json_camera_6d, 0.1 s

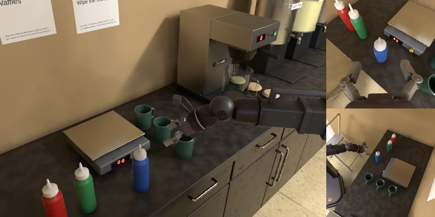R 9 86 911, -81 43 39, 12 -53 84, 70. Camera 796, 2 -85 -53
{"arm": {"position": [0.009, 0.086, 0.911], "rotation": [-0.572, -0.730, -0.375, 0.123, -0.528, 0.840], "gripper": 0.070}}

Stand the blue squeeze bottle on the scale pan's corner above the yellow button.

{"arm": {"position": [0.008, 0.107, 0.925], "rotation": [-0.554, -0.739, -0.383, 0.123, -0.528, 0.840], "gripper": 0.070}}
